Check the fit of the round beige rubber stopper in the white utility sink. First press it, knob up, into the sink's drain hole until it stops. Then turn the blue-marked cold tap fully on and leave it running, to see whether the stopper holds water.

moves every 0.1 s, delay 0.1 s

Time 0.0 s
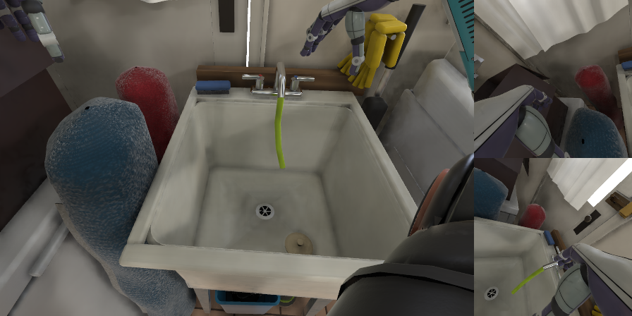C545 R547545369500600499435501576093t515490622i521603619m504605623r487605619l472601598e604554311 L429528343500600500565500424093t515510622i521397619m504395623r487394619l472398598e415532267

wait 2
R499501500499501500500
R497503500498502500500
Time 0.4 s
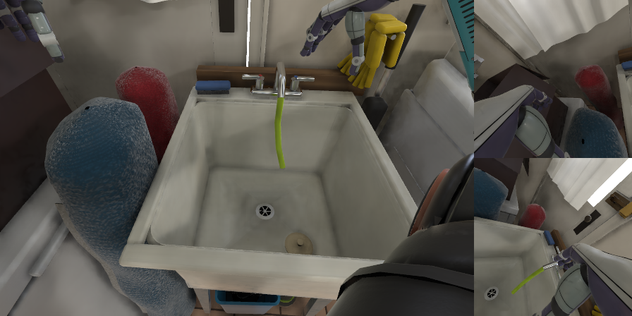C545 R547545369500600499435501576093t515490622i521603619m504605623r487605619l472601598e604554311 L429528343500600500565500424093t515510622i521397619m504395623r487394619l472398598e415532267

R494506501498502500500 L500499499
R492509501497503500500e497502503
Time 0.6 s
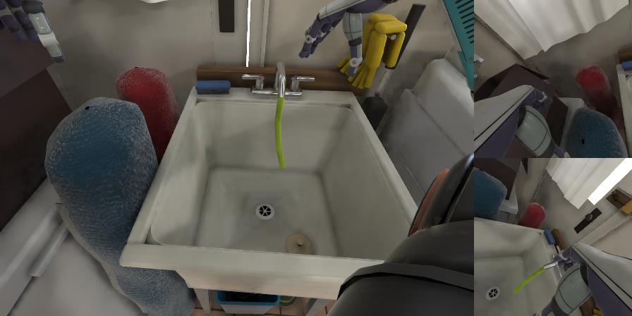C545 R545546369500600497436502577093t515490622i521603619m504605623r487605619l472601598e604553311 L429528343500600500565500424093t515510622i521397619m504395623r487394619l472398598e415532267

R491511501496505500500
R488513501495506500500e495502505
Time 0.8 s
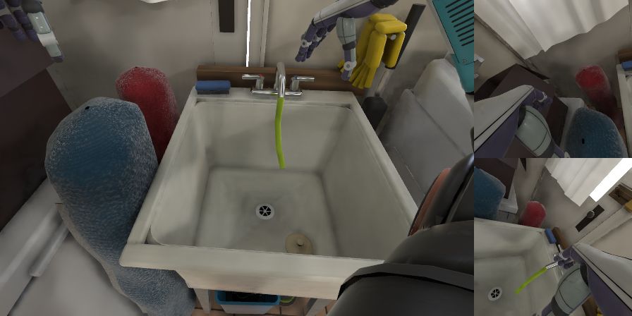C545 R544548370500600495438504579093t515490622i521603619m504605623r487605619l472601598e604554311 L429528343500600500565500424093t515510622i521397619m504395623r487394619l472398598e415531267

R486516501494507500500
R485518501494508499500e495501506 L500500500
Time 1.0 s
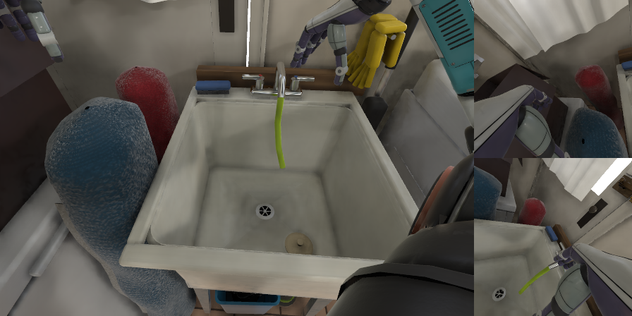C545 R541552370500600490442508581093t515490622i521603619m504605623r487605619l472601598e603554312 L429527343500600500565500424093t515510622i521397619m504395623r487394619l472398598e415532267

R484520500493508499500e493502507
R483522500493509499500e493502506
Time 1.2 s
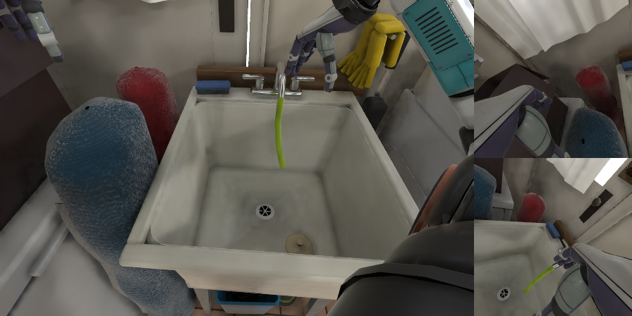C545 R537557370500599484449514585093t515490622i521603619m504605623r487605619l472601598e601554315 L429528343500600500565500424093t515510622i521397619m504395623r487394619l472398598e415532267

R483524499494511498500e494501506
R482526498494512498500e494502507
